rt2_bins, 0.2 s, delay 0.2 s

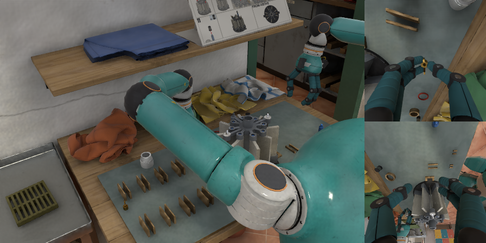R 428 -252 193, 0 26 -97, -100 0 0, 53, tips 0 -36 145, 12 35 146, -12 35 146. L 584 110 68, 0 0 -100, 98 21 0, 5, tips 0 12 146, 12 -11 147, -12 -9 147. Base. Camera -257 574 753, 74 -41 -53, -51 -86 -6

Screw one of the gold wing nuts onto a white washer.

0 128 128 128 128 128 128 147 128 128 128 128 128 128 128 128 128 128 128 129 128 128 128 255 128 128 128 128 128 128 128 128 128 128 128 128
